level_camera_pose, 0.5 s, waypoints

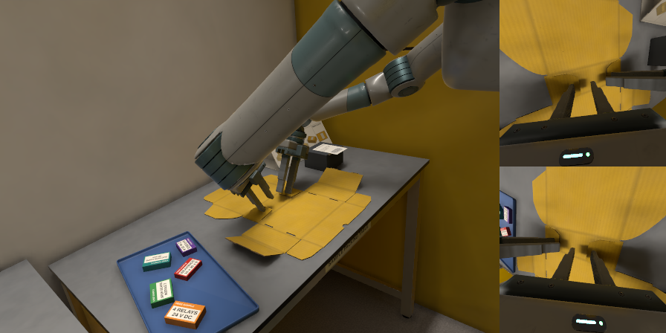R 54 548 1086, -32 88 -36, 60 48 64, 40. L -14 548 1014, 33 88 35, 60 -48 64, 40. Base. Camera 584, -5 38 92, 99 12 0
R514637522468588464560548564040 L496637504533588535560452564040 B500500500

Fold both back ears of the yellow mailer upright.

R519622527482597481566526570040 L492622498517597519566474571040
